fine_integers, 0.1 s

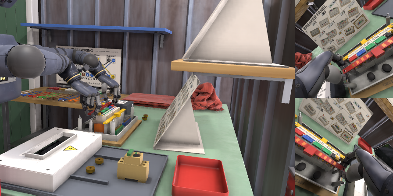R 472 2 924, 5 -1 -100, 99 -12 5, 11, tips 15 33 124, 24 59 125, 6 60 125, -10 43 56, -22 41 51. L 501 232 923, 4 0 -100, -99 13 -4, 12, tips 15 -32 124, 23 -59 125, 7 -59 126, -10 -43 57, -22 -41 52. Base. Camera 774 -968 1192, -8 98 -19, 99 9 5
47246,232,92379,23275,20555,493,1127,1535,3310,12401,2364,5924,12543,635,5950,12516,-994,4267,5647,-2211,4148,5123,50075,23198,92270,-20577,23353,-472,1192,1518,-3192,12443,2346,-5881,12529,666,-5888,12553,-983,-4291,5675,-2162,-4148,5185,0,0,0

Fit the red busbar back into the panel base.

47240,205,92404,23280,20560,501,0,1731,4714,11996,2252,5147,12325,603,5279,12244,-1007,4236,5705,-2183,4148,5119,50068,23156,92290,-20573,23355,-466,0,1524,-3916,12234,2337,-5528,12423,625,-5590,12466,-986,-4321,5623,-2165,-4170,5174,1,-2,-1
